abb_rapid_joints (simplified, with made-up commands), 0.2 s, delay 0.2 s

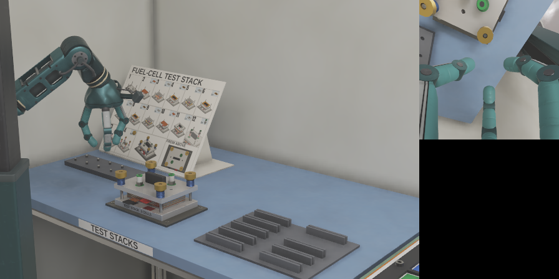R joints 78 -12 138 20 -91 154, 172 -242 167, 0 -1 -100, -71 70 0, 45, tips 0 -30 152, 27 15 152, -27 15 152. Torso joints 833. Base. Camera -1459 -525 641, 96 1 -27, 2 -100 0
MoveAbsJ [77.5,-11.9,138.4,20.3,-91.0,153.8], v10, fine, tool0;
g_MoveTo 44.7;
Set_thumb [0.0,-30.3,152.1];
Set_index [26.7,15.4,152.5];
Set_middle [-26.7,15.4,152.3];
Set_torso [832.5];
Set_base [0.0,0.0,0.0];

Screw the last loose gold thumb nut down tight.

MoveAbsJ [77.7,-11.8,139.2,21.1,-92.6,153.4], v20, fine, tool0;
g_MoveTo 44.5;
Set_thumb [0.0,-29.9,152.0];
Set_index [26.5,15.2,152.0];
Set_middle [-26.9,15.2,152.3];
